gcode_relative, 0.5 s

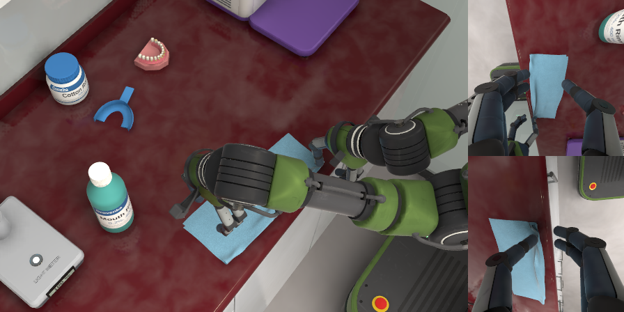R 388 211 30, 21 0 -98, -98 2 -21, 25, tips 0 -22 146, 12 20 147, -12 20 147. L 478 464 150, 0 0 -100, 99 -15 1, 50, tips 0 34 145, 12 -33 146, -12 -33 147. Camera 188 794 1104, 30 -40 -87, -79 -61 1

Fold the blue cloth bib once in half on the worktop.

T1 G91 G1 X5.8 Y0.3 Z55.7 A-0.4 B8.8 C-0.1 S25.0
T2 G91 G1 X0.0 Y0.0 Z0.0 A0.0 B0.0 C0.0 S50.4
